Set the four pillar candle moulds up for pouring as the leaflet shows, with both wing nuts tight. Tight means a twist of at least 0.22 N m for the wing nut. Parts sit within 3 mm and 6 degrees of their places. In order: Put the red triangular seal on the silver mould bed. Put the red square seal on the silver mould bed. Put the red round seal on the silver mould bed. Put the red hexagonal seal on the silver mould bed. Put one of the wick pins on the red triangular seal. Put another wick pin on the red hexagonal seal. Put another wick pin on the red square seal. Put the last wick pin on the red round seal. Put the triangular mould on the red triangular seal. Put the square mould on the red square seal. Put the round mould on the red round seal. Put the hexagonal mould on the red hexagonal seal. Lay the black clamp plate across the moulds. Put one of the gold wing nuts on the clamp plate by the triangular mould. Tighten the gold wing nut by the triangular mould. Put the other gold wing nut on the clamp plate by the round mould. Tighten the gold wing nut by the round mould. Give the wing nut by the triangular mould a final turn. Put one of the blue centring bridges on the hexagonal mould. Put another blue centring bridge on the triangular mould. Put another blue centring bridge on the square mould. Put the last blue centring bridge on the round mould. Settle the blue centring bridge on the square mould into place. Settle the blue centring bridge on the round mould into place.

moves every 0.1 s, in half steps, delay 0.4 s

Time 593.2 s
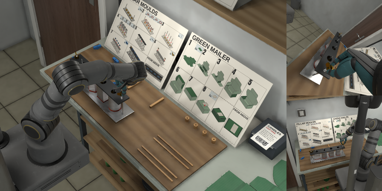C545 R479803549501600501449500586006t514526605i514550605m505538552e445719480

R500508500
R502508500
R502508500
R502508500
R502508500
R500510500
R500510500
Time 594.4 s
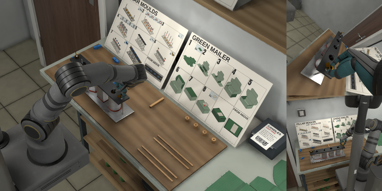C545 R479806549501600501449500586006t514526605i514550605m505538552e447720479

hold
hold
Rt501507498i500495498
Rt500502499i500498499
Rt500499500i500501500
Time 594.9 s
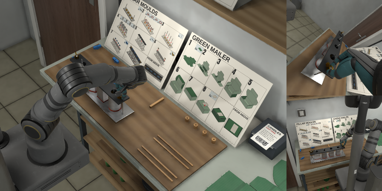C545 R479807549501600501449500586006t514525605i514551605m505538552e448721479

Rt500499500i500501500
Rt500498500i500502500
Rt500498500i500503500
Rt500494500i500507500m500500501
Rt500490500i500511500m500499505
Rt499486500i499515500m500500506
Rt499483500i499517500m500500505
Rt499484500i499516500m500500505
Rt500490500m500499504
hold
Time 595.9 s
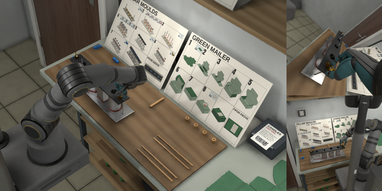C545 R479807549501600501449500586019t514517605i514560605m505537555e448721479

Rm500500502
Rm500500501
R503500496
R503500494
R506500491
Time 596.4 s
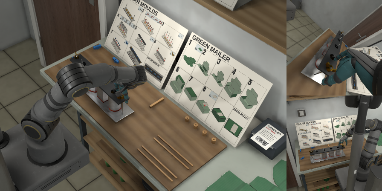C545 R479807549501600501449500586045t513500605i512578606m505537562e448721479

R508498487
R509498483
R511496482498500502500
R511496482
R511496484
R516498490
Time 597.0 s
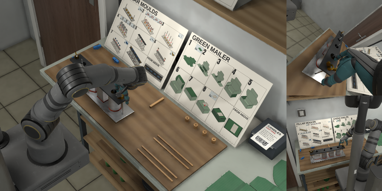C545 R479807548501600501449500586045t513500605i512579606m505537562e448721479

R521500495
R525500498
R527500496
R526500492
R523500485
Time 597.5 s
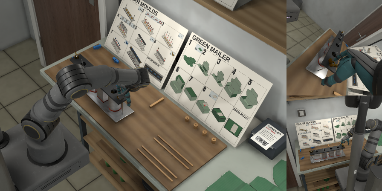C545 R482807545501600500449500586045t513500605i512579606m505537562e448721478

R517500481
R514500476
R508500473500504500500
R501500472500506500500i500496501
R492500474500508500500i501495501
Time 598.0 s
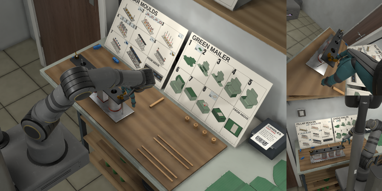C545 R486807544500600500448500586047t513500605i513581605m505537562e450723477

R486500475500508500500i501494501
R479500480500506500500
R474500484500506502500i502494501
R469500489500506502500i503495501
R470500497500506500500
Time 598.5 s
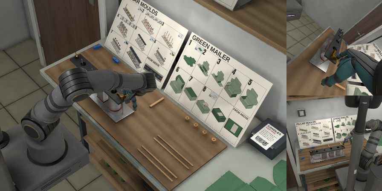C545 R487807539501600500451500587047t513500605i512582605m505537562e448721475

R471500505500506500500
R472500512498506500500i503500500
R477502516498506500500i503502500
R482502521500506500500i502504500
R488502524500506500500i501505500
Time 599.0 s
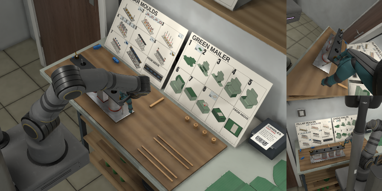C545 R482807537500600500456500590044t513500605i512575606m505537562e442718475

R495502528500506500500i501506499
R501500529500508500500i500506499
R510500526500508500500i499507499
R515500519500508500500i499506499
R520500513500508500500i499506499
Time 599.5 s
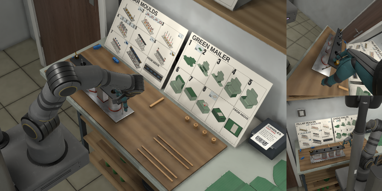C545 R479807540501600500460500592043t513500605i514574606m505537562e440717477

R523500508500508500500i498505499
R526500502500508500500
R525500494500508500500
R522500487500508500500i497500499
R519500481500508500500i497498500
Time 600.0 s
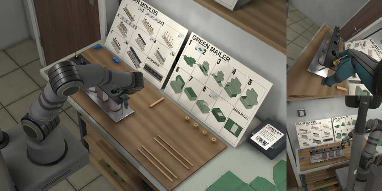C545 R481807544500600500464500593046t513500605i515580605m505537562e443718478

R514500478500508500500i497497500
R508500475500508500500i497496500
R500500474500508500500i498494501
R494500473500508500500i499494501
R486500473500508500500i500493501
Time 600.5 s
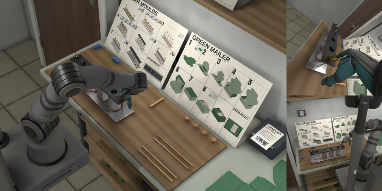C545 R485807542500600500469500595048t513500605i513584604m505537562e443719477

R481500479500508500500i501493501
R474500484500508502500i502493501
R471500491500506502500
R470500495500506502500i502495502
R469500503500506500500i503496502
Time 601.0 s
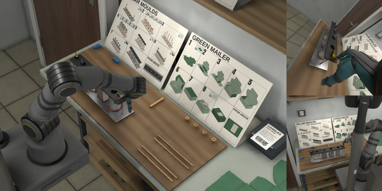C545 R484807537501600500474500597047t513500605i510581604m505537562e439716476

R470502509500506500500
R473502516500506500500i504498501
R478502521500506502500
R486502524500506502500i503502500
R492502527500506502500i502504499
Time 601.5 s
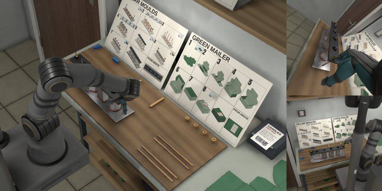C545 R479807536501600500480500598044t513500605i511576606m505537562e433714479

R499502528500506500500i501506499
R506502527500506500500i500507498
R515502523500508500500i500508498
R517500517i499508498
R516500511500506500500
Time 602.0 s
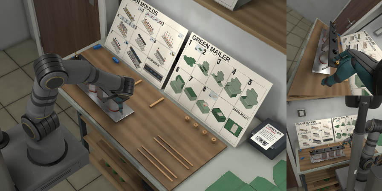C545 R476807540500600500485500599042t513500605i514573606m505537562e431713481

Ri498505499
hold
Ri497503500
Ri497501500
hold
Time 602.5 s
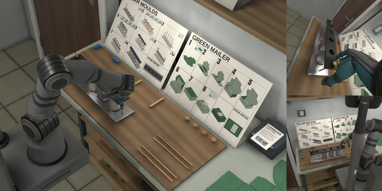C545 R479807543500600500489500599046t513500605i515580605m505537562e434714480

Ri498499500
hold
Ri499499500
Ri499498501
R509500497
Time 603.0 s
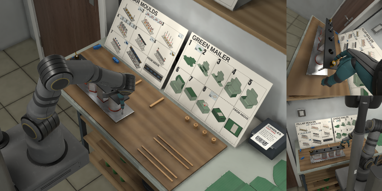C545 R479807544500600500489500599047t513500605i513582605m505537562e434714480

R517500495500502500500
R522500491500506500500i499497500
R524500488
R521500483500508500500i500496500
R515500480500508500500
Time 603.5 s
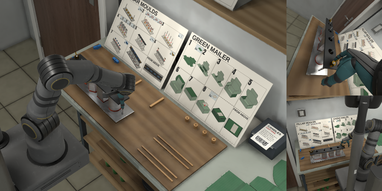C545 R479807544500600500489500599047t513500605i512581606m505537562e435714480

R510500475500508500500
R504500474500508500500
R498498473500508500500i499496500
R490498474500508500500
R484498477500508500500i500495500
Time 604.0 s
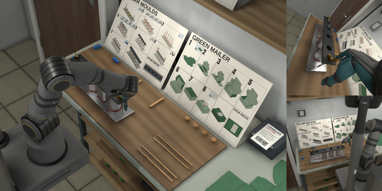C545 R483807541500600500493500600046t513500605i513580605m505537562e435715479

R477500482500508502500
R473500490500508502500i501495501
R470500495i501496501
R471500501500506500500
R470502507500506500500i502497501
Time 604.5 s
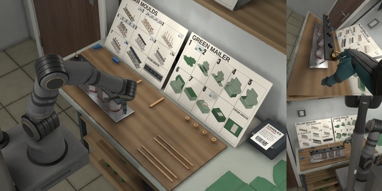C545 R482807536500600500499500600046t513500605i511579605m505537562e429713481

R473502514500506500500
R477502518500506500500i503499501
R484502524500506500500
R490502527500506502500i502503500
R497502528500506502500i502504500
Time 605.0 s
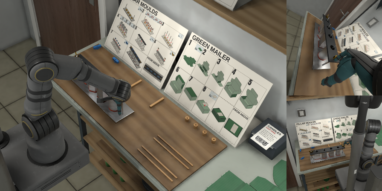C545 R477807536500600500504500600044t513500605i511576605m505537562e422711488

R504502527500506502500i502505500
R510500524500508500500i501506499
R517500521500508500500i500507499e529504470
R522498516500508500500i499508498e532506467
R525498510500508500500
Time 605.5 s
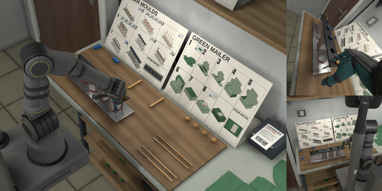C545 R474807540500600500509500600043t513500605i514574606m505537562e420711489

R526498502500508498500i499506499
R525500494500508498500i498505499
R522500487500508500500
R519500483500508500500i497501499
R514500478500508500500i497499500
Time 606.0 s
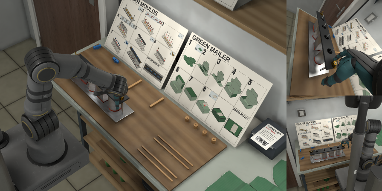C545 R477807543500600500514500599046t513500605i515580605m505537562e426712484

R506500475500508500500i497497500
R498500473500508500500i497496500
R492500474500508500500i498495501
R484502477500508500500i499494501
R479502482500508500500i500493501
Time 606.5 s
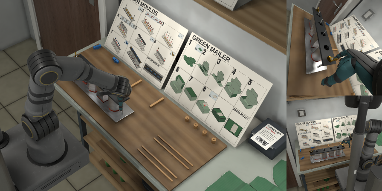C545 R481807540500600500519500598048t513500605i513584604m505537562e425712484

R474502488500508502500i500492501e441504577
R473500493500508500500i501493501
R472500499500506500500i502493501
R472500508500506500500
R473500514500506500500
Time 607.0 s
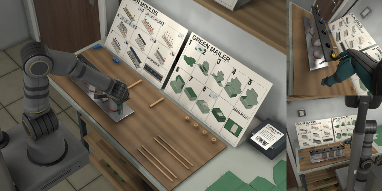C545 R478808536500600500524500597047t513500605i511582604m505537562e416711495

R477500518500506500500i503496502
R482500523500506500500
R488502526500506502500i504500501
R495502528500506502500i503502500e492504509
R503502529500506502500i503504500
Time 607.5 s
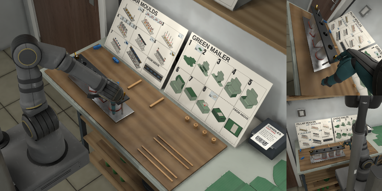C545 R474808537500600500530500596044t513500605i511576605m505537562e407713504

R510502526i502505500
R516502523i501506499
R522502516i500507499
R527500508i500508498
R528500501i499507498
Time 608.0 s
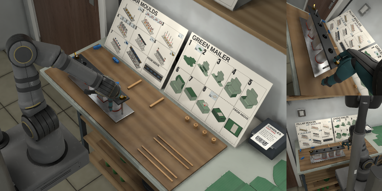C545 R472808541500600500534500594043t513500605i514574607m505537562e405713505

R527498494i499506498
R526498488i497505499
R523498484
R516496486
R509492493i497500500
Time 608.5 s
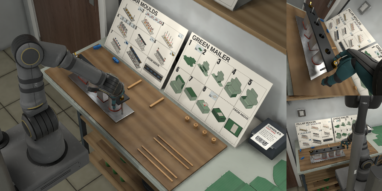C545 R476808543499600499534501594045t513500605i516578605m505537562e412712501

R504484499i497498500
R502476500i496497500
R502470500i497496500
R502470498i497495500
R502476498i498494501
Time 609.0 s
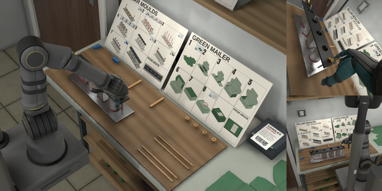C545 R479807542500600500534501594048t513500605i514584605m505537562e414712500

Ri501497501
Ri502500501
hold
R500498500
hold
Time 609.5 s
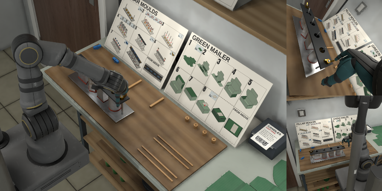C545 R479802542500600500534500594045t513500605i510579605m505537562e409713504

hold
R499502508500502500500
R500502514t499505500i500495500
R499504520500504500500t499511500i500489500e497502508
R498504524502506500500t500510500e496502510
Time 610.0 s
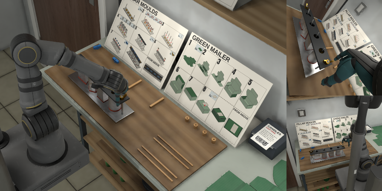C545 R479802542500600500534500594046t513500605i512579606m505537562e408713505

R498504524502506498500t500509500i500490500
R498504526502506498500t500508500i500490500
R498504524t500508500i500488500
R498506524500504500500t500508500i500494500
R499510516t501501499i501494499
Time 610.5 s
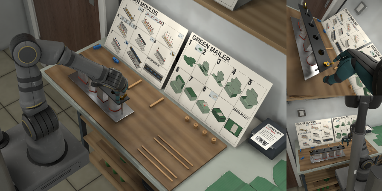C545 R478802545500600500537500593032t513509605i512569606m505537562e407713506

R501516508t501515496i502482495m500500498
R501520504t500504500i500498500m500500501
R502522502t501509498i501492498m500500499
R500520500t499497501i499508502m500500501
R500516500500504500500t500497501
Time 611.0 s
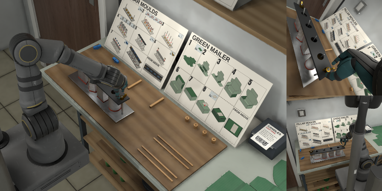C545 R478804549500600500539500592016t513518604i513557605m505537562e408713506

R500510500500516500500
R502508500500530500500
R502504500500542500500
R502502500500548500500
R502498500500550500500t500501500e439520537
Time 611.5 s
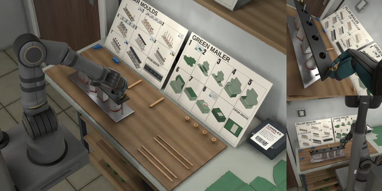C545 R478808549500600500540500592011t513523604i513555605m505537562e411713504

R504498503500550498500
R502498502500552498500
R502500502502552498500
R502500502502552500500t503502500
R502500502500550500500t504503500e427560559
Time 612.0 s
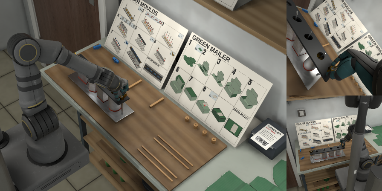C545 R478808549500600500564500577013t512521605i513556605m505537562e402715510

R501500504500550500500
R501500504500550500500t505503499
R502500502500542500500
R504500503500532500500t506503499
R504500503500524500500t506504499
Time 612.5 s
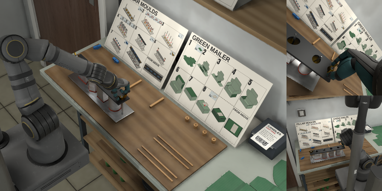C545 R478808549500600500586500550013t510521605i513556605m505537562e389724519

R502500502500520500500t507504500
R502500502500518500500
R502500502500516502500
R504500503500516502500t507504499
R504500503500516502500t507504499
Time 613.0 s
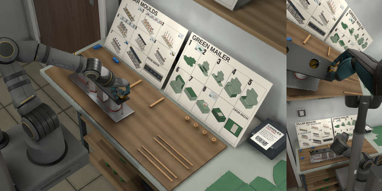C545 R478808549501600501596499528013t511521604i513556605m505537562e381734527

R503500505500518500500
R503500505500518500500
R503500505500518500500
R504500503500518500500t507505499
R504500503500518500500
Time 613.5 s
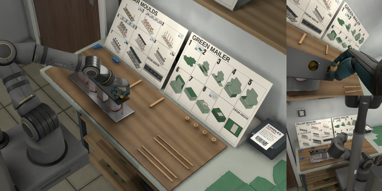C545 R478808549500600500599499517012t512521604i513556605m505537562e378740530

R504500503500516500500
R504500503498516502500
R504500503500516502500
R504500503500518502500
R504500503500518500500
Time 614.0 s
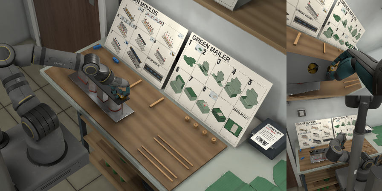C545 R478808549501600500600499505012t512521604i513556605m505537562e376746532

R503500505500526500500
R503500505500534500500e502526514
R506500503500540502500t507505500e506518515
R506498503500540500500e512512514
R506498503500534500500
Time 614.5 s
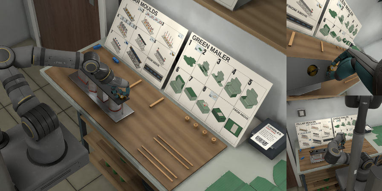C545 R478808549501600500600499493012t512522604i513556605m505537562e375751534

R506500503500526500500e511506510
R506500503500520500500
R506500503500516502500t508505499e509498506
R506500503500514502500
R506500503500516502500e509496506
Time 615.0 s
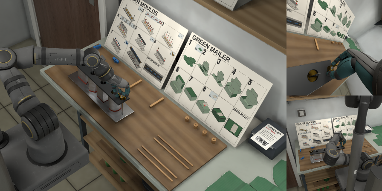C545 R478808549501600500595499470012t512522605i513556605m505537562e376754537

R506500503500522500500t509505498e513494506
R506500503500528500500e517494509
R506500503500526500500
R506500503500520500500e515494507
R506500503500516500500
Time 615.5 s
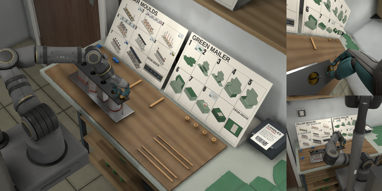C545 R478808549501600500592499460012t512522605i513556605m505537562e378754538

R506500503500514500500e513492504
R506500503500514502500t509505499
R506498503500514502500e513492504
R506500501500518500500e517490505
R506500501500524500500t510505499e519486505
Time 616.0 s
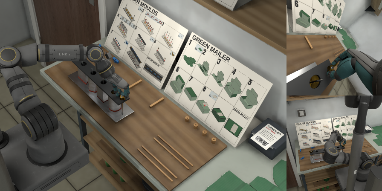C545 R478808549501600500585499447012t512522604i513557605m505537562e380753538

R504500501500498500500e498502500
Ri499500499
hold
hold
hold
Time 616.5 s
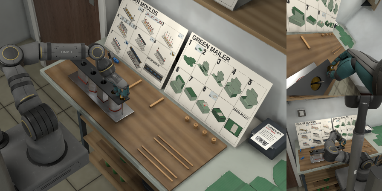C545 R478808549501600500579499438012t512522604i513557606m505537562e382751539

R508498501500500502500t504505500i500498500
R512498502499502504500t501510498i501492498m500500498
R512498502499510504500t502517495i503485496m500500497
R510500502500520502500t502516495i502486496e520500511
R508500499500528500500t504512497i501493498m500500497e522498512
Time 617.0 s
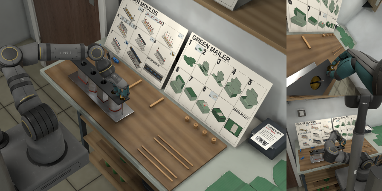C545 R478808549501600500582499443012t513522604i512557605m505537562e381752539

R506500501500532500500t505507499i500497500m500500497e524498512
R506498501502532500500t505504499i500500501
R506500501500532502500t506503500i500501500m500500497e526498512
R506500499500532502500t507502500i500502500e529494511
R506500499500530502500t507501500i499502500m500501500
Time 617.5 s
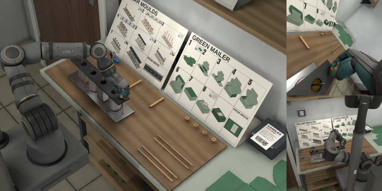C545 R479808550500600500576500435005t507526603i514551604m505537559e384752540

R506500499500530500500t508502501m500500502
R506500499500530500500m500500503
R506500499500530500500t508501501i499502501
R506500499500532502500m500500502
R504500499500532502500m500500502
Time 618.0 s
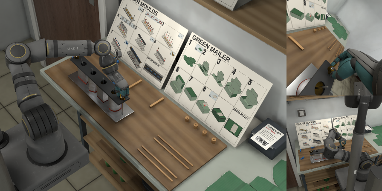C545 R479808550500600500561500421007t505525603i514552604m506537556e388752542

R504500499500532502500e531494509
R504500499500530502500t509498501i499503501m500500502e532482503
R504500499500530502500i499503500
hold
R504500499500514502500
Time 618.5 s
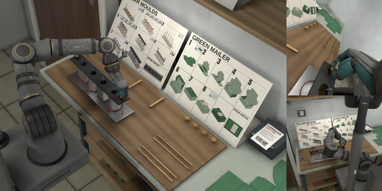C545 R479808550500600500544500410007t504525603i514552605m506537559e393754545

hold
R504500499
hold
hold
R502500498500500500500
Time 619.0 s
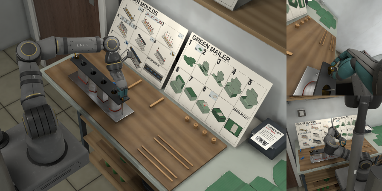C545 R479808549500600500532500405007t503525603i514553604m506537561e396752545

hold
hold
hold
R502500498500500500500
hold
hold
